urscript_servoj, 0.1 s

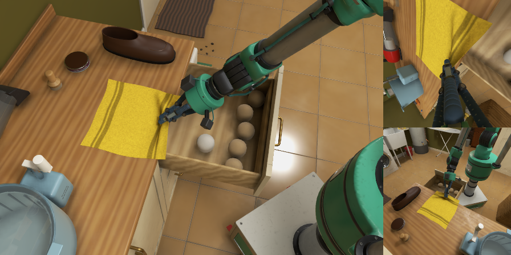R joints -27 -12 76 88 112 27 -99, 564 405 253, 32 63 -71, 43 -76 -48, 4. Torso joints 173. Camera 105 608 1062, 42 -28 -86, -52 -85 2
servoj([-0.4638, -0.2065, 1.3246, 1.5347, 1.9631, 0.4695, -1.7356])
rq_move(247)
set_torso([0.173])

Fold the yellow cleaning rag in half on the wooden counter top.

servoj([-0.4906, -0.0184, 1.0141, 1.6671, 1.6724, 0.3763, -1.4172])
rq_move(255)
